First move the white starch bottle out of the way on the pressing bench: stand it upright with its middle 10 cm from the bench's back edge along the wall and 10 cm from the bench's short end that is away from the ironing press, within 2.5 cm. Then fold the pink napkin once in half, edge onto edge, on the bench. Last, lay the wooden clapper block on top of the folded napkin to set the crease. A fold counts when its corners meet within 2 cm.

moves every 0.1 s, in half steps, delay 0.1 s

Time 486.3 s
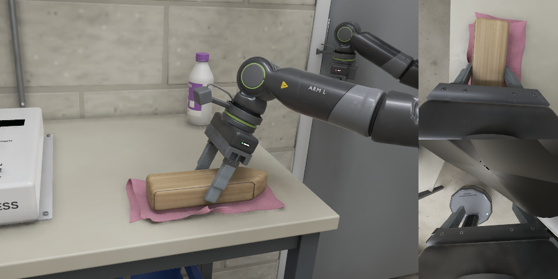C521 R604589572500600500544500590110e664560539 L503588420460591487469500595070e588541390

L541494546
L532512534
L517524518
L506526505500500500518
L503516500
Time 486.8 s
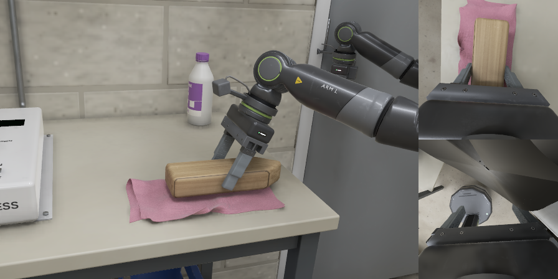C521 R604589572500600500544500590110e664560539 L511589429460591487469500595070e594548398

hold
hold
hold
hold
hold
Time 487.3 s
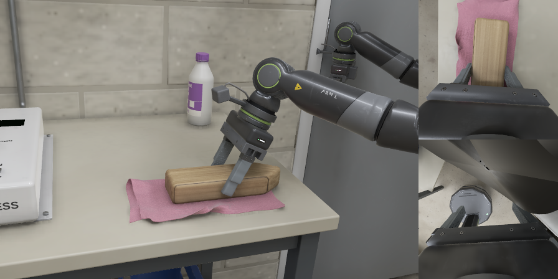C521 R604589572500600500544500590110e664560539 L511591429460591487469500595072e595549399

hold
hold
hold
L502476501
L500452500500500500460
L497436498500504497460
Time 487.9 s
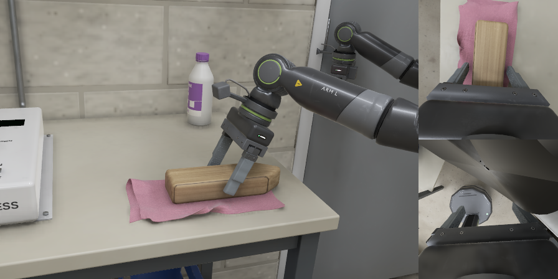C521 R604589572500600500544500590110e664560539 L511587429460591487469500595088e594548398

L492432491499510494460
L480452480499520492500
L471480473498526486460
L469496469498528483473
L467500470499530484500
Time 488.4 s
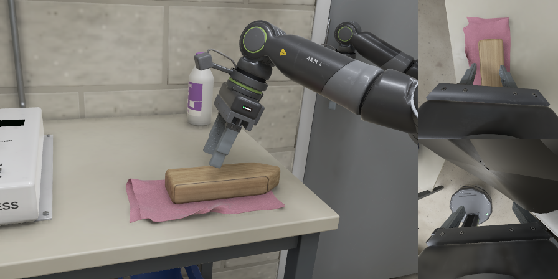C521 R604589572500600500544500590110e664560539 L505576424466594492485503599045e583537386

L469502469499530484500
L470502467498530486500
L469502469498530486500
L469500469498530486500
L470500467496530485500
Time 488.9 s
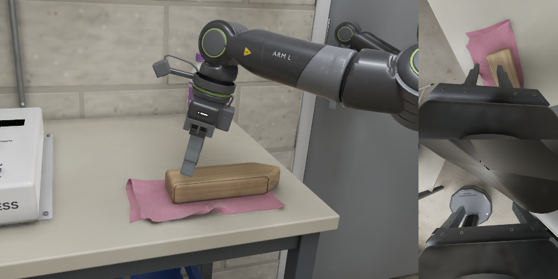C521 R604589572500600500544500590110e664560539 L496577415479598499514504599040e573528382

L470502467496530485500
L469502469496532485500
L470502467496530485500
L470510467498530486500
L473518469498528486500
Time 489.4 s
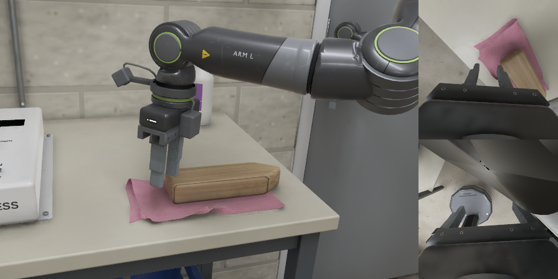C521 R604589572500600500544500590110e665560539 L486579405494600500543502590040e562524386

L485526481499518492500
L495528494500508497500
L501518498
hold
hold
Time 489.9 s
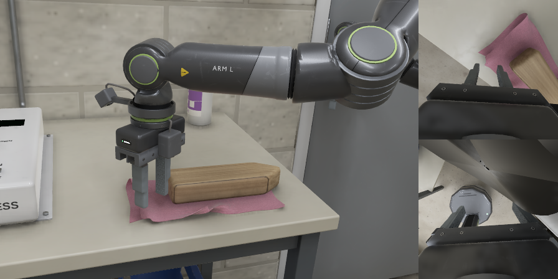C521 R604589572500600500544500590110e665560539 L483585402500600501553499585040e556524393

hold
L502514501500504500500
L500530503500506500500
L500534503500504500500
L503528502500502500500
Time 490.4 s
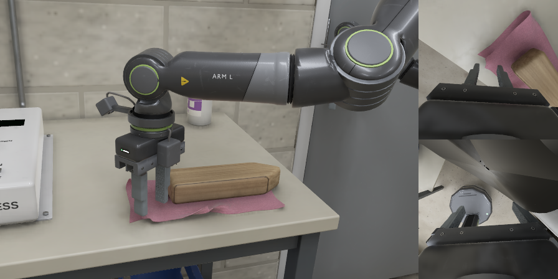C521 R604589572500600500544500590110e665560539 L483590402501600501555499583040e555526394

L502522501
L502518501500500500494
hold
L504500501499500502487
L506500502
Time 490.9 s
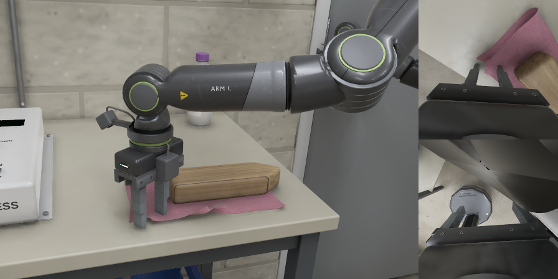C521 R604589572500600500544500590110e665560539 L483595402501600501556499583039e554527398

L508500503500500500488
L506500505
L506500505498500499492
L507500508
L508500506500500500500
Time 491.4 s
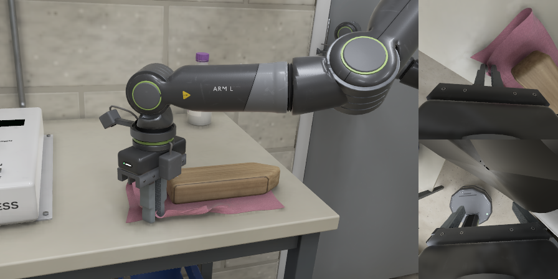C521 R604589572500600500544500590110e664560539 L484595403501600501556499583013e555528397

L508500506
L508500506
L506500505501500498500
L505500504
hold
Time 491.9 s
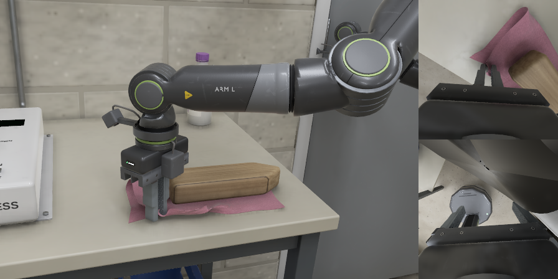C521 R604589572500600500544500590110e664560539 L484595405501600501556498583013e556529397

hold
L504492501503500500500
L503484502507500500500
L503480502515500496500
L506478505524498491500
L508478506530498490500
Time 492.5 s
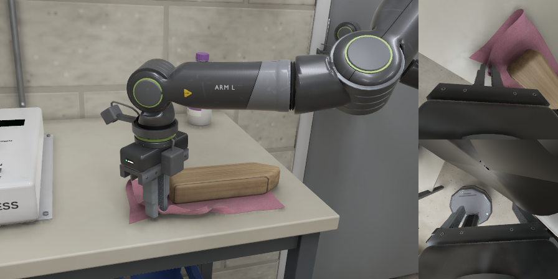C521 R604589572500600500544500590110e665560539 L485592405503600508556492582013e556527395

L508478509529498492500
L509480512529498492500
L510480513527498491500
L511484516527498491500
L511486516524498491500
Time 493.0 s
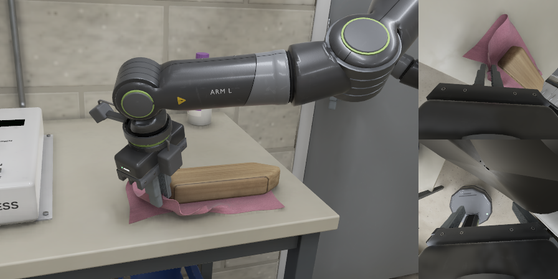C521 R604589572500600500544500590110e665560539 L486587407511593535552465578013e552522393

L510488507515498494500
L504488501
hold
L503496500
hold
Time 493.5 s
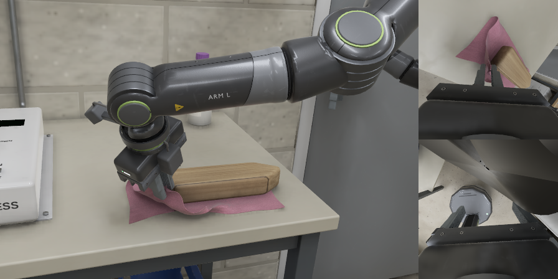C521 R604589572500600500544500590110e665560539 L487585409515588546550454573013e550520394

hold
L503496500
L501494498
L501492498
L501492498
hold
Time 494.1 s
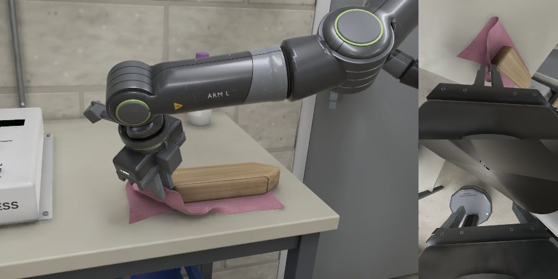C521 R604589572500600500544500590110e665560539 L487584408515588546550454573013e550520394

hold
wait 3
L506496502
hold
hold
hold
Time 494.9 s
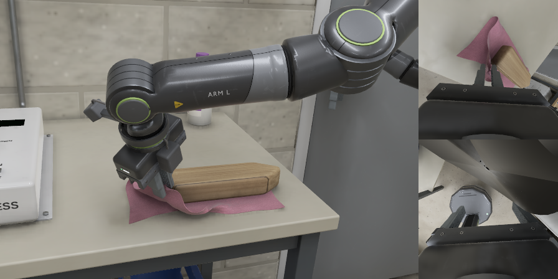C521 R604589572500600500544500590110e665560539 L487584408515588545550454573013e550520393

L502496501
L500494500
L501492498
L503492500
hold
hold
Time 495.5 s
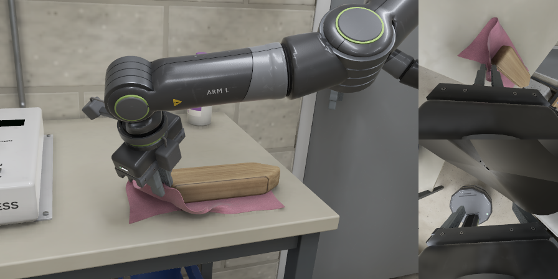C521 R604589572500600500544500590110e665560539 L487583408515588546550454573013e550519393

L503498500
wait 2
L503494500
L503492500
L503492500
L503494500
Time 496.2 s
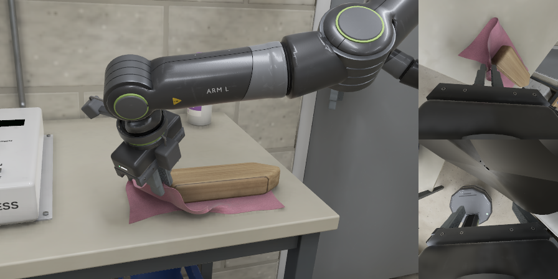C521 R604589572500600500544500590110e665560539 L487582408515588546550454573013e550519393

L503494500
hold
hold
hold
L503508500493500502500
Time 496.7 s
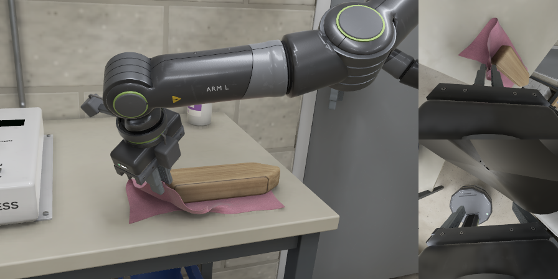C521 R604589572500600500544500590110e665560539 L487582407515588546550454573013e550518393

L501518498486502505500
L498520496480502507500
L493520490473502509500
L492520487469504511500
L495518486469504511517
